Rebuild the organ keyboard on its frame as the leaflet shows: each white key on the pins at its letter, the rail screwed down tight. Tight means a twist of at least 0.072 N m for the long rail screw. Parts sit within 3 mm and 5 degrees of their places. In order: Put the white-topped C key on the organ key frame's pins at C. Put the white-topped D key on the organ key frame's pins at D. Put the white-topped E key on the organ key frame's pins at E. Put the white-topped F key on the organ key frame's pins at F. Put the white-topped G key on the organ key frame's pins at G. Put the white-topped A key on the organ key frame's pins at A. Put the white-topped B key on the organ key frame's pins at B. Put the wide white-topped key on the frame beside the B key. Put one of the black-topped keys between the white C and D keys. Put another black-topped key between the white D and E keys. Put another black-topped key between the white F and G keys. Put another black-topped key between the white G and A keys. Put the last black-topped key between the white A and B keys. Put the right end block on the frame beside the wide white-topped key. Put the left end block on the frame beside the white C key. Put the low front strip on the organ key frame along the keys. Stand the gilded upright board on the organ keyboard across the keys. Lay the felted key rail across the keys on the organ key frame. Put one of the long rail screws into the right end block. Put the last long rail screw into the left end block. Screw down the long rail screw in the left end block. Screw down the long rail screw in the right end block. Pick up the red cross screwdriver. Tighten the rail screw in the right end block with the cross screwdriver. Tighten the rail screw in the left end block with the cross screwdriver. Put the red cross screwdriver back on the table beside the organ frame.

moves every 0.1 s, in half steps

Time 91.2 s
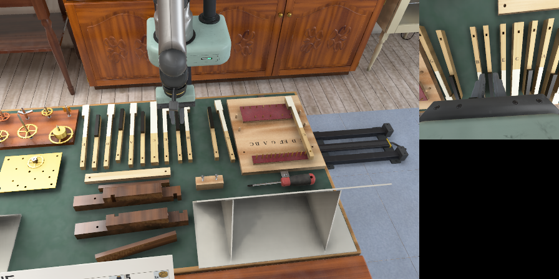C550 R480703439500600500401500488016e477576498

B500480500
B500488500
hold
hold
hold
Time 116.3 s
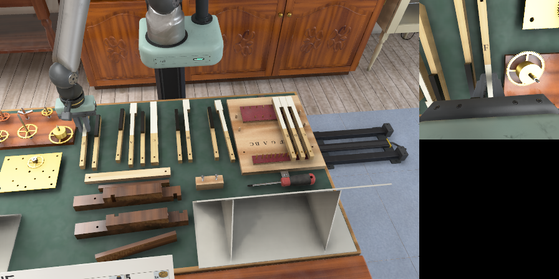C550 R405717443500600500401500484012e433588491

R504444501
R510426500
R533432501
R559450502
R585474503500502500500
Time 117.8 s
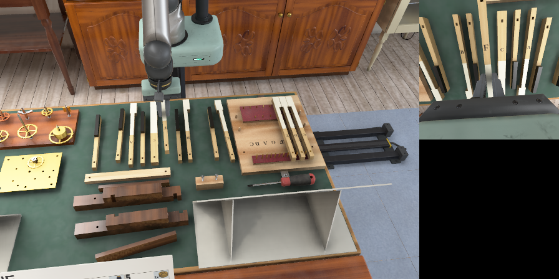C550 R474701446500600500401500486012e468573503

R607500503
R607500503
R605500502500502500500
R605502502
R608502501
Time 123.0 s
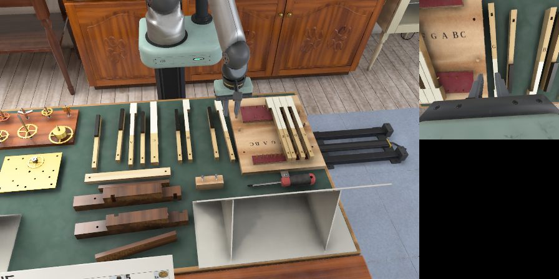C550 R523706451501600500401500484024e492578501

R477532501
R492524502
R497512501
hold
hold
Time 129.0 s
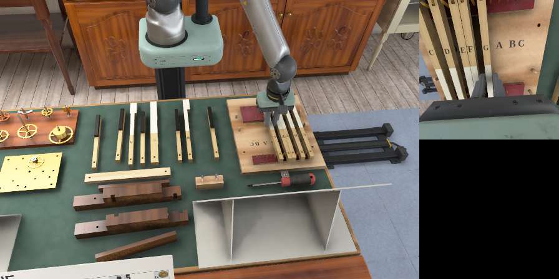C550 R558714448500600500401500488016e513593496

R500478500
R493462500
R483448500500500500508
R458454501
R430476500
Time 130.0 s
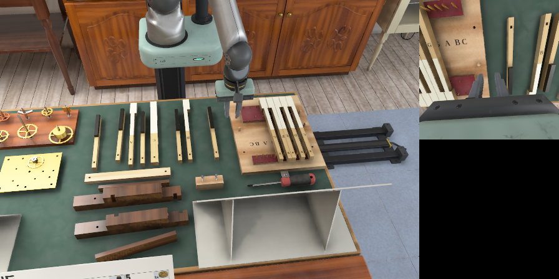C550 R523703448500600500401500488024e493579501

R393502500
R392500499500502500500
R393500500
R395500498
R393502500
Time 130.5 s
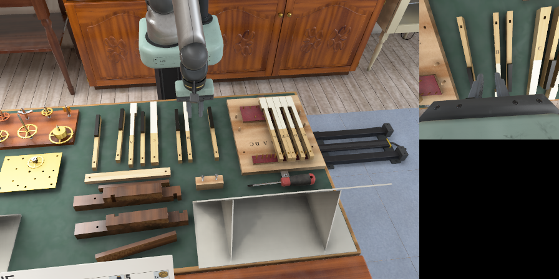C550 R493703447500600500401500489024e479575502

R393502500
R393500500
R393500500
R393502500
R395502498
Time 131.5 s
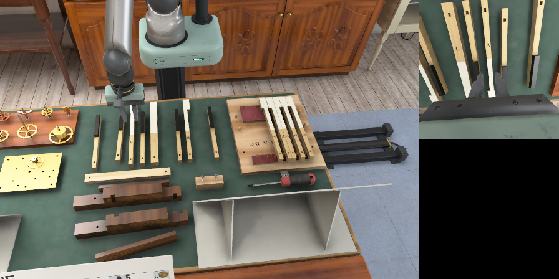C550 R443709446500600500401500489024e455576498

R496522499
R500510500
hold
hold
R500508500
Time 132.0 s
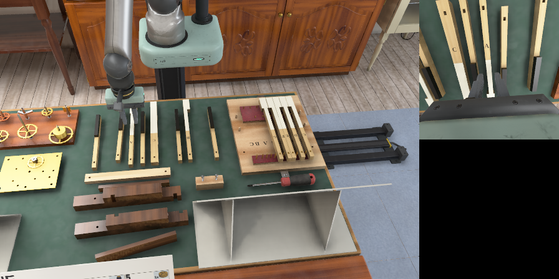C550 R443711446500600500401500489024e454578496

R500518500
R500530500
R500536500
R500532500
R500522500
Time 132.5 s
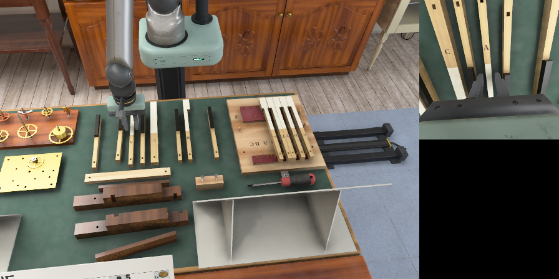C550 R443719446500600500401500489024e453582491

R500512500
R500504500
hold
R500498500500500500476
hold
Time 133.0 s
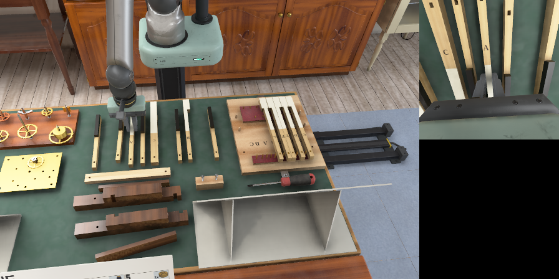C550 R443720446500600500401500489012e453583490

R500500500
hold
R500498500
R500488500
R500472500
R502446501
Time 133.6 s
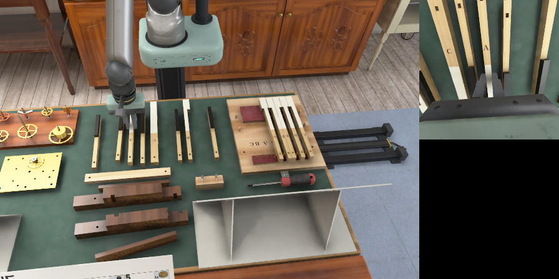C550 R443716446500600500401500489012e453581492

R509428501
R530432501
R554448498
R579472498
R595492500
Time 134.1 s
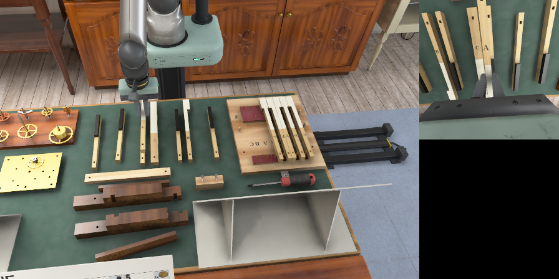C550 R457702446500600500401500489012e461573503

R602500500
R605500499
R605500499
R605502499
R604502501
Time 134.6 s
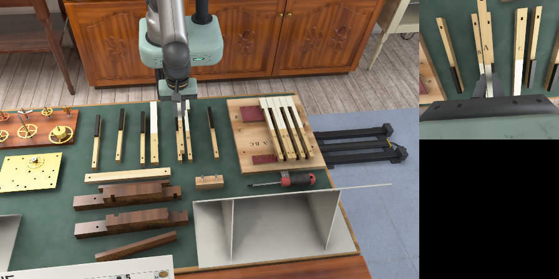C550 R486702447500600500401500489012e473573503

R604500501
R604500501
R605502499
R605502499
R602500500
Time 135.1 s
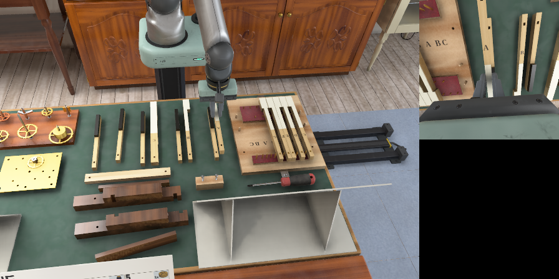C550 R515702447500600500401500489012e486577501

R602500500
R604502501
R605500499
R602500500
R588506499500498500500
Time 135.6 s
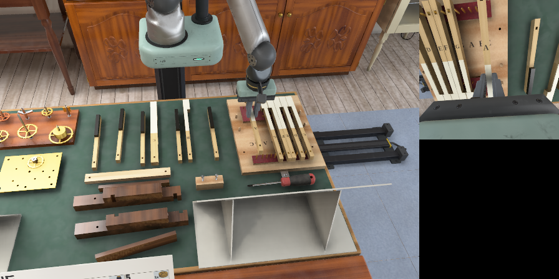C550 R544703447500600500401500489012e501583500

R568510500
R539516500
R516520501
R506514499
hold
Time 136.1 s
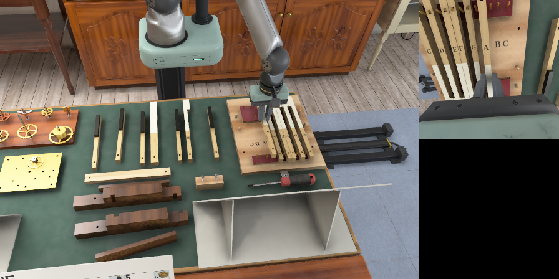C550 R552707447500600500401500488012e507588498

R500500500
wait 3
R500502500
R500506500
R499510502
R497512501
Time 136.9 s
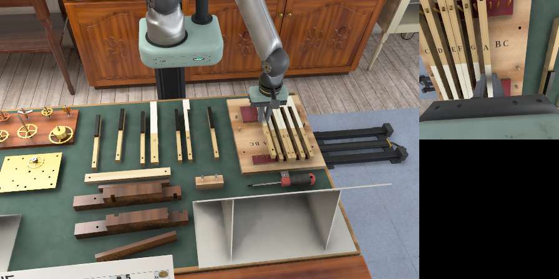C550 R551708448500600500401500488012e507588497

R500512500
R500512500
R500510500
R500510500
R500512500
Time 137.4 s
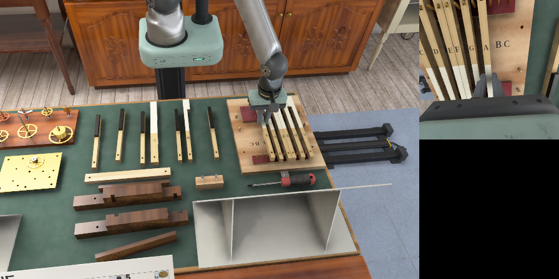C550 R551712448500600500401500488012e508590496

R500512500
R500510500
R500510500
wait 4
R500502500
R499502502
hold
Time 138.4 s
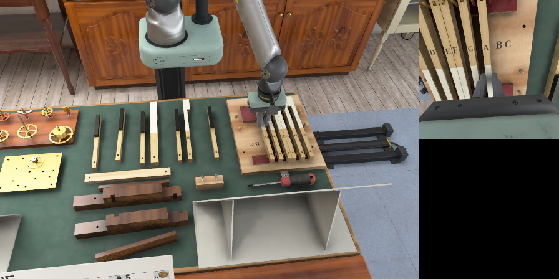C550 R551714448500600500401500488012e509591495

hold
R499504502500500500514
R500504500500500500504
hold
hold
R500496500
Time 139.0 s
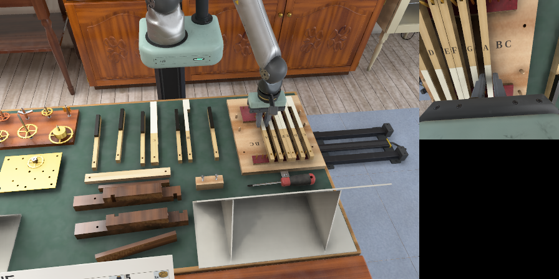C550 R551714448500600500401500488016e509591495

R500484500
R497472501
R490456500
R477450501500500500508
R451464505
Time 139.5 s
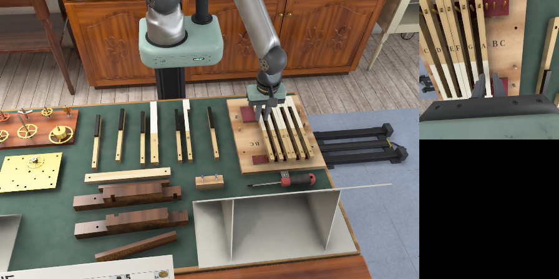C550 R549705448500600500401500488023e505586499

R425484504
R408496507
R401500507
R398502508
R398502508
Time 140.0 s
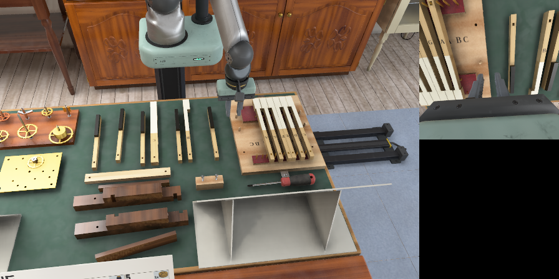C550 R524703449500600500401500488024e492578501

R399502509
R398502508
R398502508
R405506508
R423518506
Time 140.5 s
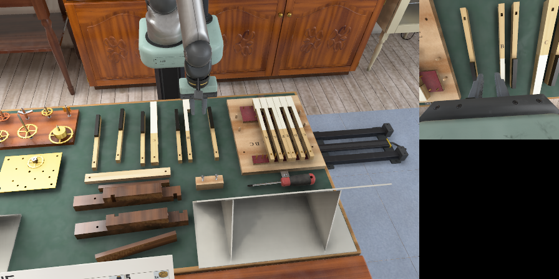C550 R496704451500600500401500488024e479574503

R446532504
R472534502
R490526500
R497514501
R500504500
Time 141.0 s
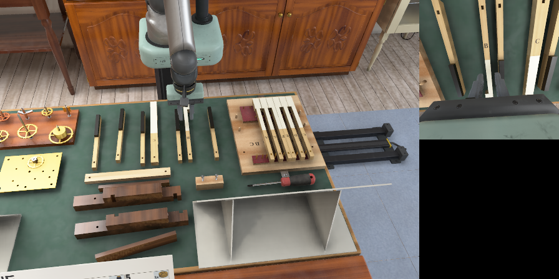C550 R488711452500600500401500488024e476576499

hold
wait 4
R500498500
hold
hold
R500502500
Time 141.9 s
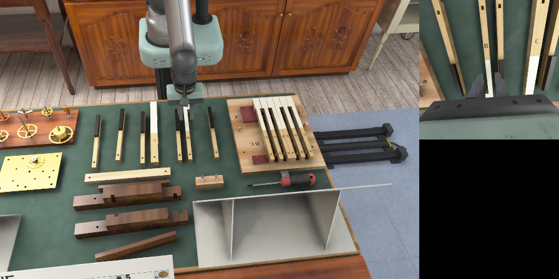C550 R488711452500600500401500488024e477576499

R500508500
R502518501
R502530501
R500536500
R500532500
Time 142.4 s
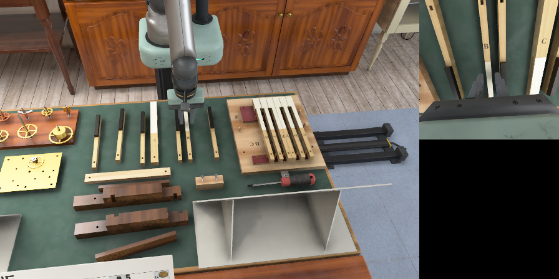C550 R488717452500600500401500488024e478579494

R500522500
R500510500
hold
hold
R502500501500500500476
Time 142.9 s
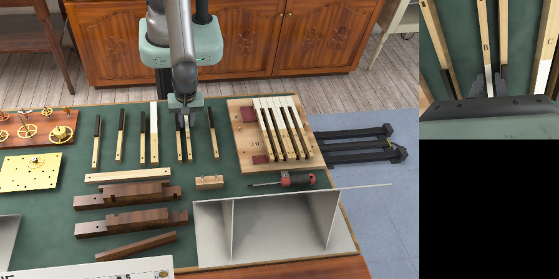C550 R488720452500600500401500488024e478581492

hold
hold
hold
R500494500
R500482500
R500462500
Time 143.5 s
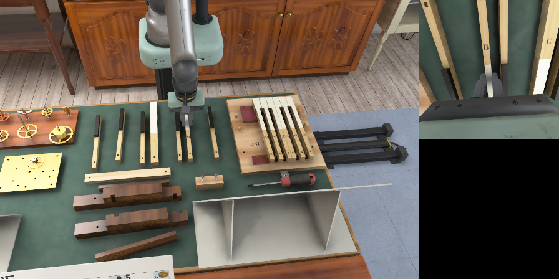C550 R489718452500600500401500488012e478580493

R500440500
R513432499
R532438495
R556458492
R579480491
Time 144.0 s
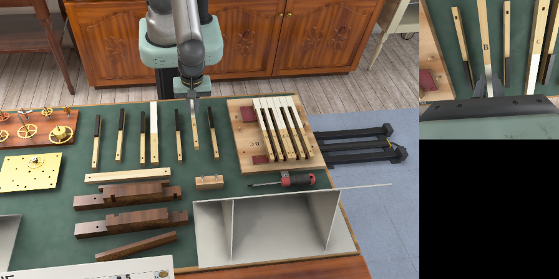C550 R495703451500600500401500488012e479573504

R593496491
R599500490
R599502490
R597502489
R597502489
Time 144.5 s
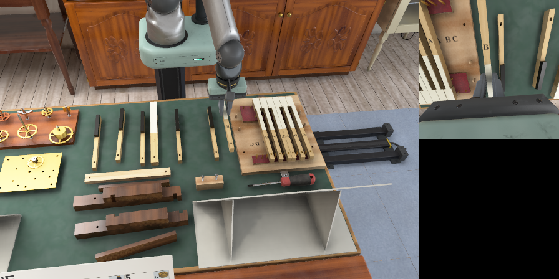C550 R522702449500600500401500488012e491578502

R598502492
R588504492
R571508493
R548514494
R524520497
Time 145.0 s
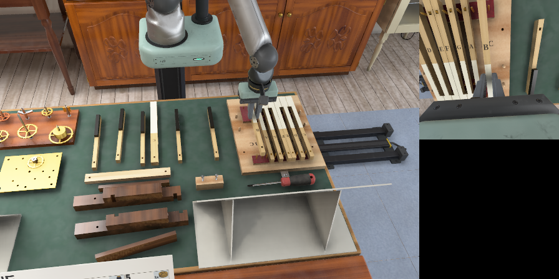C550 R544704447500600500401500488012e502584499

R508518498
hold
hold
hold
R500502500
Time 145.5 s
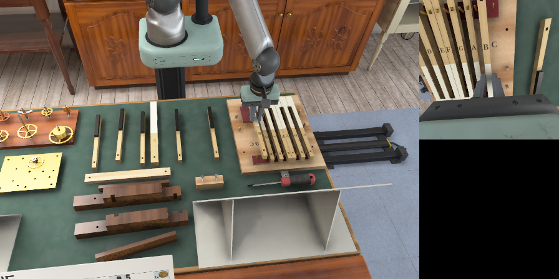C550 R545707447500600500401500488012e503586498

R499508502
R499510502
R499512502
R500512500
R500512500
